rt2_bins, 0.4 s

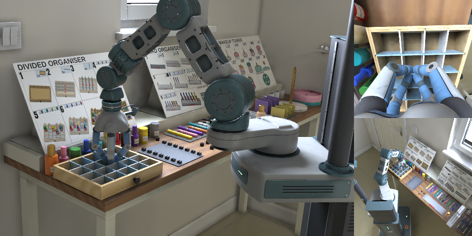R 526 -132 47, 0 0 -100, 4 100 0, 5, tips 0 -12 156, 12 0 156, 0 12 156, -12 0 156. Base. Camera 512 1222 589, -13 -95 -29, -99 12 5

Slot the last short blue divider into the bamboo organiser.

0 127 127 124 128 128 128 255 128 128 128 128 128 128 128 128 128 128 128 128 128 128 128
